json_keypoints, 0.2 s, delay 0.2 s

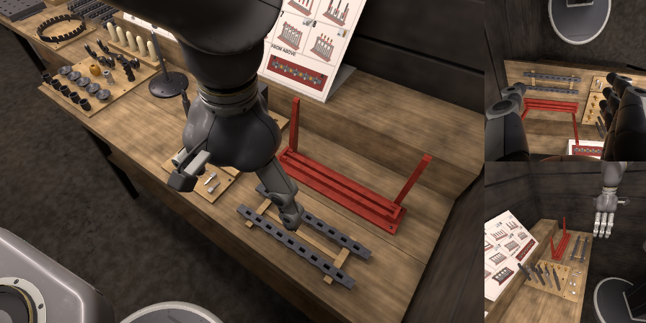R 372 -166 291, 0 0 -100, 13 99 0, 148, tips 0 -87 177, 30 84 179, 0 84 179, -30 84 179. Base. Camera 170 -303 668, 52 33 -79, 47 -88 -6
{"arm": {"points": [372.3, -166.4, 411.0, 361.8, -249.4, 290.9, 383.1, -83.3, 291.0], "thumb": [0.0, -86.8, 176.7], "index": [30.3, 84.0, 178.7], "middle": [0.0, 84.0, 178.7], "ring": [-30.3, 84.0, 178.7]}, "base": [0.0, 0.0, 0.000]}

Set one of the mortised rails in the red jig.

{"arm": {"points": [401.5, -188.6, 408.0, 357.0, -240.3, 287.4, 446.5, -134.7, 288.6], "thumb": [0.0, -73.3, 176.4], "index": [30.3, 66.3, 178.5], "middle": [0.0, 66.3, 178.5], "ring": [-30.3, 66.3, 178.5]}}
